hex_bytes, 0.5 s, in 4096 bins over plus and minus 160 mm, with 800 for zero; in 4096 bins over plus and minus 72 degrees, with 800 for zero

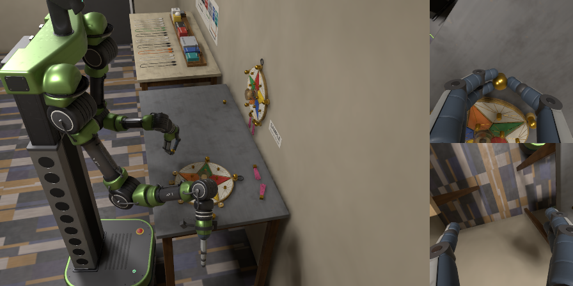R 0 1137 767, 0 100 0, -4 0 100, 126, tips 0 -75 146, 12 74 147, -12 74 147. L -175 1236 1408, 0 100 1, 60 -1 80, 14, tips 0 16 144, 12 -13 146, -12 -16 146. Base. Camera 2110, 2 64 77, 100 -4 0

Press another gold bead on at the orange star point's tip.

7FF7FC8028008008000008008008008008008008008008004F55618657FE8008EDFFF800800800800800800800800800800800800
